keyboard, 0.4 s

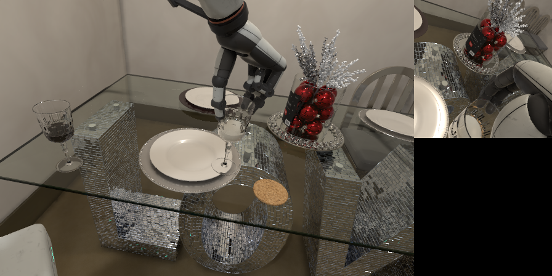R 89 226 481, -1 100 0, 80 1 60, 66, tips 21 20 177, 33 107 178, 9 107 178, -14 61 80, -31 60 72. Camera 1251, 5 55 83, 100 -9 0

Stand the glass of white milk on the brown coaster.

> d66 s5 x15
